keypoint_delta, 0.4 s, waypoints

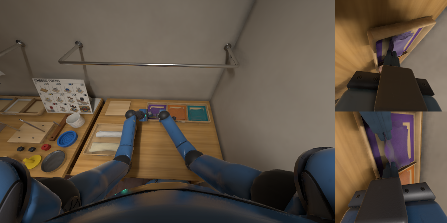R -54 785 537, -14 80 58, 3 -58 81, 3. L -140 783 540, 47 72 51, 3 -58 81, 3. Base. Camera 832, 0 80 59, 100 0 0

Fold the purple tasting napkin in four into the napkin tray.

R500502500500497502500503495 L500502500500498502500503495 B500500500
